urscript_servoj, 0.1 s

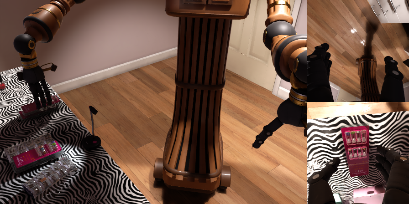R joints -12 62 75 71 -69 -60, 387 -642 59, 7 7 -100, 71 70 10, 86, tips 0 -53 145, 23 51 147, 0 52 147, -23 52 147. L joints 49 0 57 0 -106 90, 699 237 203, 0 0 -100, 0 -100 0, 126, tips 0 76 145, 23 -74 147, 0 -74 147, -23 -74 147. Torso joints 819. Camera 1347 -6 744, -82 -14 -56, -16 99 -1
servoj([-0.2059, 1.0857, 1.3096, 1.2411, -1.1993, -1.0535]) # right
rq_move(80) # right
set_thumb([0.000, -0.053, 0.145]) # right
set_index([0.023, 0.051, 0.147]) # right
set_middle([0.000, 0.052, 0.147]) # right
set_ring([-0.023, 0.052, 0.147]) # right
servoj([0.8604, 0.0002, 0.9917, -0.0002, -1.8527, 1.5708]) # left
rq_move(0) # left
set_thumb([0.000, 0.076, 0.145]) # left
set_index([0.023, -0.074, 0.147]) # left
set_middle([0.000, -0.074, 0.147]) # left
set_ring([-0.023, -0.074, 0.147]) # left
set_torso([0.819])

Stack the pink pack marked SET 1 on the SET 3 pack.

servoj([-0.2547, 1.1599, 1.3712, 1.2929, -1.1919, -0.9994]) # right
rq_move(58) # right
set_thumb([0.000, -0.062, 0.145]) # right
set_index([0.023, 0.060, 0.147]) # right
set_middle([0.000, 0.060, 0.147]) # right
set_ring([-0.023, 0.060, 0.147]) # right
servoj([0.8610, 0.0003, 0.9904, 0.0001, -1.8519, 1.5708]) # left
